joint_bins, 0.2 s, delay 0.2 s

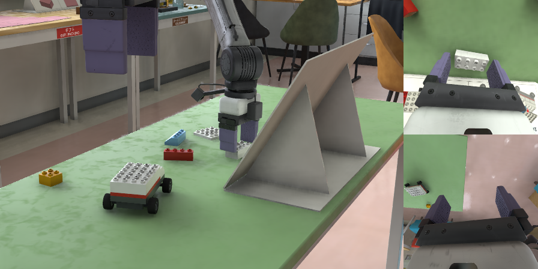R joints 27 61 -17 123 74 -114 41, 401 -382 1044, 0 0 -100, 0 -100 0, 94. L joints 68 51 -120 93 68 -46 -147, 423 337 732, 0 0 -100, 39 92 0, 76. Torso joints 392. Base. Camera 602 -986 1151, -19 94 -29, 98 20 2

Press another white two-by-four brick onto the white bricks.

128 128 128 128 128 128 128 255 128 128 128 128 128 128 128 161 128 128 128 128
